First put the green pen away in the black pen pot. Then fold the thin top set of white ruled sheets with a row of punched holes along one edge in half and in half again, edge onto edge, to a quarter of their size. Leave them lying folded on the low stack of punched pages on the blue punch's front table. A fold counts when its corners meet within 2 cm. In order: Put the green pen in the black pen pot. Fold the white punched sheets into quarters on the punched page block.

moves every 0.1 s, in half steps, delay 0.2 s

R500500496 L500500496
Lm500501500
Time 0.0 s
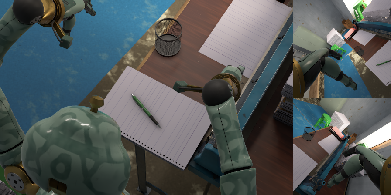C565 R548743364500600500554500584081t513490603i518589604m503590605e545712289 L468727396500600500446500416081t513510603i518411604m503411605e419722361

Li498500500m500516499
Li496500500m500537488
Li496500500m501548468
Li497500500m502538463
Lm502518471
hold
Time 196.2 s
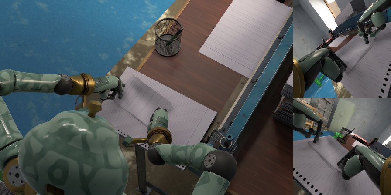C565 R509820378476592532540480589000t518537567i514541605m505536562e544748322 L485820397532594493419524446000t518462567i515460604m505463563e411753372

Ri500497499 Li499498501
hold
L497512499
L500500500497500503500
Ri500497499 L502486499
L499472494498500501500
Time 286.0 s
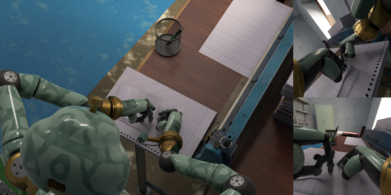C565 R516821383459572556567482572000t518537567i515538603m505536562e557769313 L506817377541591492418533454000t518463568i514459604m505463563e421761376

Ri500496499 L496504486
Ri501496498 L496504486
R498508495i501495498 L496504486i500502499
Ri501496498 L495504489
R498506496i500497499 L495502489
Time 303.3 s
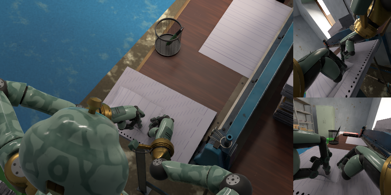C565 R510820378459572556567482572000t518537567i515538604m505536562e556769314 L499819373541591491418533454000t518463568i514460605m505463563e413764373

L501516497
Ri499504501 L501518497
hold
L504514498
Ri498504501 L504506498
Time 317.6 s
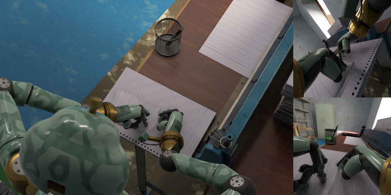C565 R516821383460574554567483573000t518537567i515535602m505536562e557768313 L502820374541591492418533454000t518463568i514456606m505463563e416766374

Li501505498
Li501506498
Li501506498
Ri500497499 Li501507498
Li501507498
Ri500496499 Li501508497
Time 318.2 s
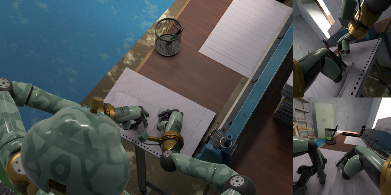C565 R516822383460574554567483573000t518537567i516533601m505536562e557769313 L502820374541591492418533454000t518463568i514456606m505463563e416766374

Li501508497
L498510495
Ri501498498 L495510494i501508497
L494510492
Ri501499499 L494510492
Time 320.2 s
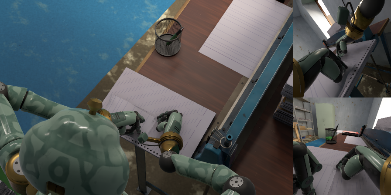C565 R516822382459574554566483573000t518537567i517528598m505536562e557769313 L499820370542591492418533454000t518463568i515464603m505463563e413766373

Ri496509505 Li499505497
Ri496509504
hold
Ri496509504 Li500503499
Ri496510504 Li500502499
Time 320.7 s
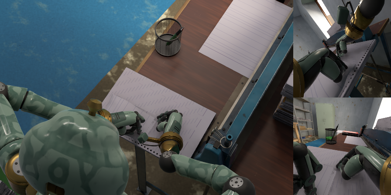C565 R516822382459574554566483573000t518537567i516530599m505536562e557769313 L500820370542591492418533454000t518463568i515464603m505463563e413766373

Li500501500
R502504499 Li500503499
R501502497 Li499500500
R500500496i496508504
R500496496
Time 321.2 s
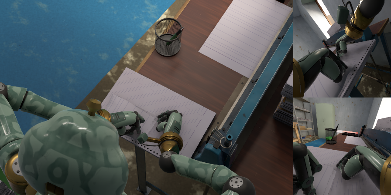C565 R516822382459574554566483573000t518537567i516534601m505536562e557768313 L499820370542591491418533454000t518463567i515464603m505463563e413766373

R499492494 L501510502i500501500
R496488491
R494484487i500498500 Li499500500
R491486484i500499500 Li499498501
R488490483 L498510501i499497501
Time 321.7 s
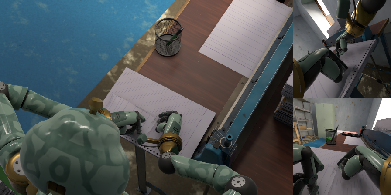C565 R515819380459574554566483573000t518537567i514541605m505536562e558767313 L500820370541591491418533454000t518463568i515465603m505463563e413766373

R486496484
R485502487 Li498495502
R487508490 Li498494502
R493512494 L502508504
R497514497 Li498494502
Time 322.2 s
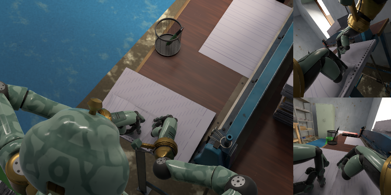C565 R511818376460574554566483573000t518537567i515538604m505536562e557767313 L499820370541591491418533454000t518463568i515464603m505463563e413766373

R499514498 Li498495501
R499512498 L501508502i498495502
R499510498 Li498493502
R501508497 L501508502i498495502
R500510500 Li498495502
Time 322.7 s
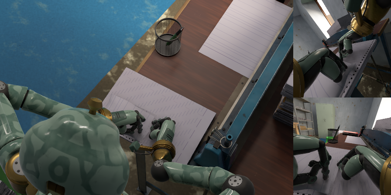C565 R511821376459574554566483573000t518537567i515538604m505536562e557769313 L500820370541591491418533454000t518463568i515462604m505463563e413766373

R500512500i500502501 Li498495502
Li498493502
hold
R500512500i499503501
hold
Ri499503501
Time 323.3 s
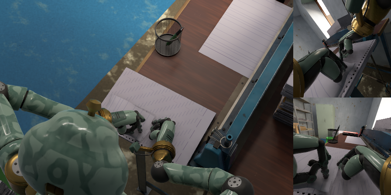C565 R511821376460573555566482573000t518537567i515540604m505536562e557769313 L499820370541591491418533454000t518463568i514460605m505463563e413766373

hold
Ri499503501
R503512503 L504506505
R504514505
R505514506 L505508506
R506514508 L506508508
R508516512i498506502 L507508510
R509516516 L508508514
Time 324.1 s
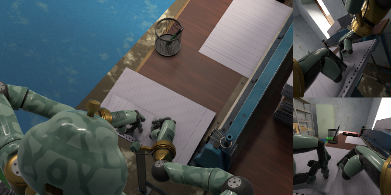C565 R511821377459573555566483573000t518537567i515537604m505536562e557769313 L500820371541591491418533454000t518463568i514459605m505463563e414766373

R510516517 L511508515
R511516519i498509503 L513508518
R513516518 L513508520
R513514520i498510503 L513506520i498496501
R515516519i497511504e499512498 L513506520
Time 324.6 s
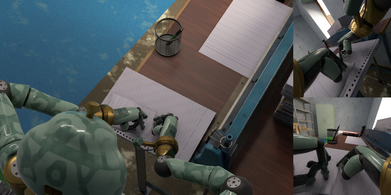C565 R513821380459573554566483573000t518537567i515535603m505536562e556768314 L502820374541591491418533454000t518463568i514459605m505463563e416765374

R515516519i497512504e499512498 L513508520
R514516518i497514504 L513506518i499497501
R512516517i497513504 L513506518
R511516515i497514504 L512508517i499497501
R510516513i497515504 L510508513
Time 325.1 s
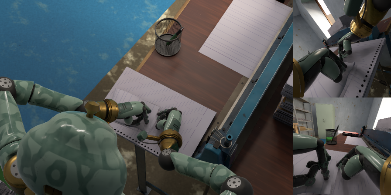C565 R516821384459573554566483573000t518537567i515535603m505536562e556769314 L504820378541591491418533454000t518463568i514459605m505463563e419764376

R509516509i497515504
R508516508 L505508506i499499500
Ri497515504
Ri496516504 Li499500500
Ri496517504
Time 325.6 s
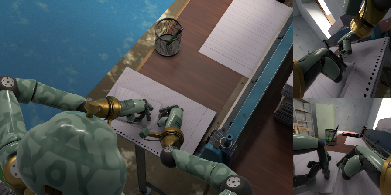C565 R517821386459573554566483573000t518537567i515537603m505536562e556769314 L505820379541591491418533454000t518463568i514457605m505463563e420764376

Li500501500
Ri496517504
Ri496518504 Li500502499
R505514502i496519504
L502508504i500503499
R505512502i496519504 L501510502
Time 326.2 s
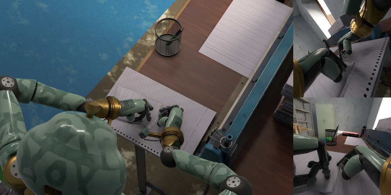C565 R517821386459573554566483573000t518537567i515538604m505536562e556768314 L505820379541591492418533454000t518463568i514457605m505463563e420764376

R504510500i496518503 L501510502i500505499
R503506501i496516503
R503502501i497514502 L501510502
R503496501i498509501 Li500505498
R500494500i498505500 Li500503499
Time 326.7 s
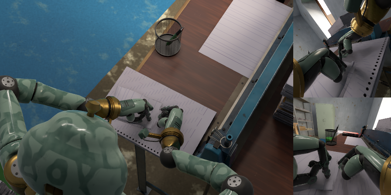C565 R516821385459574554566483573000t518537567i513548607m505536562e556768314 L506820379542591491418533454000t518463568i514459605m505463563e419764376

R495494498i501492499 L497510497
R492498497i502487498 Li500502499
R495506498i502488498 Li500502499
R497512499i501492498 Li500502499
R499514498i501495498 Li500503499
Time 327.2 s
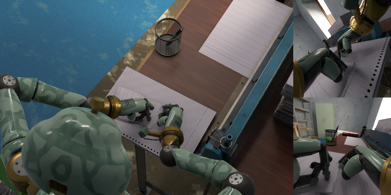C565 R516820385459574554566483573000t518537567i513547606m505536562e556767314 L506820379541591491418533454000t518463568i514460604m505463563e419764376

R499514498i501495498
R497516497i501494498
R497518497i500495499 Li500501500
Ri500494498
Ri500493498 Li500502499
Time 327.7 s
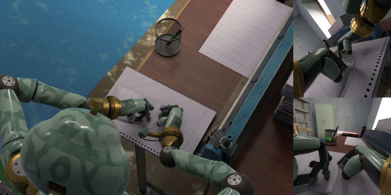C565 R516821386460573555567482572000t518537567i515544606m505536562e556768314 L506820379541591492418533454000t518463568i514460605m505463563e419764376

Ri500493497
Ri501493498
Li500504499
Ri501493497 Li500504499
R494516496i501492497
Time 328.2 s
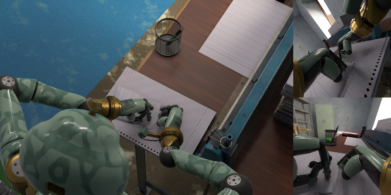C565 R516821386460573555567482572000t518537567i514542605m505536562e556769314 L506820379542591492418533454000t518463568i514459605m505463563e419764376

L498510496
L498510495
L497510493
R494516496i500492497 L496510491
L498510490
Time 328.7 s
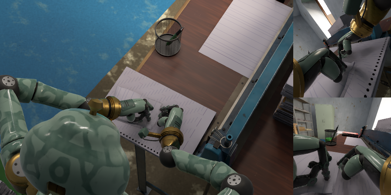C565 R517821386460573555567482572000t518537567i515541605m505536562e556768314 L505820379541591492418533454000t518463568i514459605m505463563e419765376

L498510490
L498510490i501505498
L498510490
Ri501495498 L498510490
Ri501495498 L498510490
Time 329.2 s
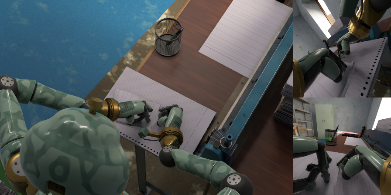C565 R516821386460573555567482572000t518537567i515537604m505536562e556768314 L505820378542591492418533454000t518463568i514459605m505463563e418765375

L498510490i500504498
Ri500497499
Ri500499500 Li501504498
Ri499500500
Ri499501500
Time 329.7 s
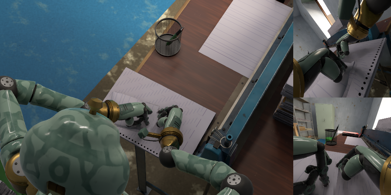C565 R516821386459573555567483573000t518536568i516534602m505536562e556768314 L505820376542591492418533454000t518463568i515461604m505463563e418765375

Ri499502501
Ri499503501
Rt500501500i498504501
L498510496
Ri498505502 L497510499
R500514500i498506502 Li500503498
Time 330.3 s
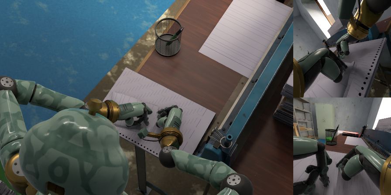C565 R516821386459573554566483573000t518536568i516534602m505536562e556768314 L504820376541591492418533454000t518463568i515462604m505463563e418765375

R501514502i497507502 L496510502
R502516504 L494510505
Ri497508503 L494510507
R502516505i497509503 L494510507
Ri497510503 L493510510i500503498
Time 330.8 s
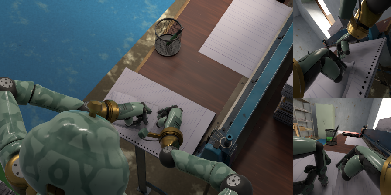C565 R516821386459573554566483573000t518536568i516534602m505536562e556769314 L504820377541591492418533454000t518463568i515462604m505463563e418765375

R503516507 L493510510i500503498
Ri496512504 L495510509i500502498
R503516507i496513504 L495510509i500502498
Ri496514504 Li500502498
Ri495515505 Li500501499
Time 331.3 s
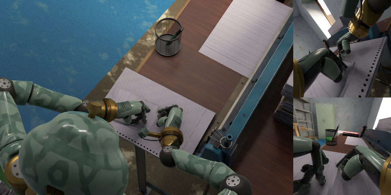C565 R516821386459573554566483573000t518536568i516533602m505536562e555768315 L503820378541591491418533454000t518463568i515462604m505463563e417765375

Ri495516505 Li500501499
Ri495517505 Li500500499
Ri495518505 Li499500499
Ri494519505 Li499499499
Ri494520505 Li499499499
Ri494520505 Li499498500
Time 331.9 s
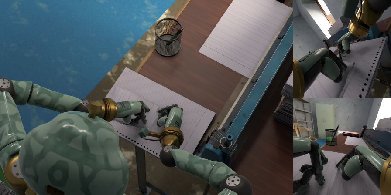C565 R516821386459573554566483573000t518536568i516534602m505536562e555768315 L503820378541591492418533454000t518463568i515461604m505463563e417764375

R503514507i494520505 Li499498500
R502514505i494521505 L500508504i499498500
R502512504i494522504 L500506504i499497500
R501512502i494521504 L502504504i499497500
R500510500 L503502501i498496500
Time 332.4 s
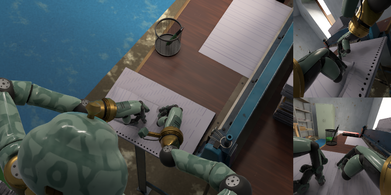C565 R516821386459573554566483573000t518537568i515539604m505536562e556768315 L503820378541591491418533454000t518463568i514460604m505463563e417764375

R501506497i495516501 L502496499i498495500e499502498
R503502497 L502490499
R506494495i496508500 L501482497i498495501
R507482490i497504500 L500470496i498495501
R505472487i500494499 L499458492i499496501
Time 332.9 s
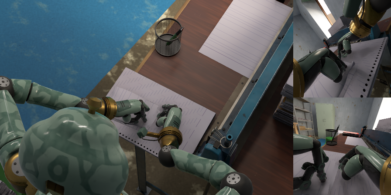C565 R516821386459574554566483573000t518537568i512556608m505536562e556767314 L503819379541591491418532453000t518463568i514459605m505463563e416763375

R507470486i502488498 L496452491i499500500
R509472490i502486498 L497454493i500501500
R509476491 L498458496i500501500
R506484495 L499470498
R505490496i501495499 L501482497
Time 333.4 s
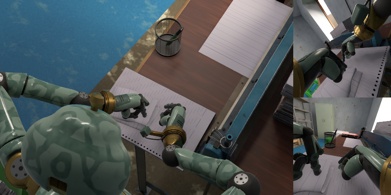C565 R518814384460574554566483573000t518537568i513547606m505536562e559761312 L502807378541591491418533453000t518463568i514459605m505463563e414753373

L500492496
hold
R501500497
hold
hold
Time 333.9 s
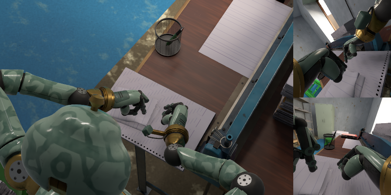C565 R519812383459574554566483573000t518537568i515540605m505536562e560760311 L502803378541591491418533453000t518463568i514459605m505463563e414751373

hold
hold
L502498495
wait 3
R495502498
R490506498
R484514498
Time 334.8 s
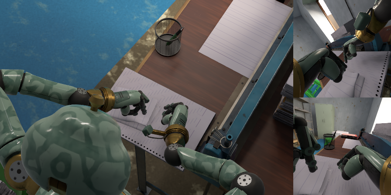C565 R519812384459574554566483573000t518537568i515540605m505536562e559760312 L502803377541591491418533453000t518463568i514459605m505463563e414751373

R480518500503500501500
R478522501
R481524502
R487522501
R495520498
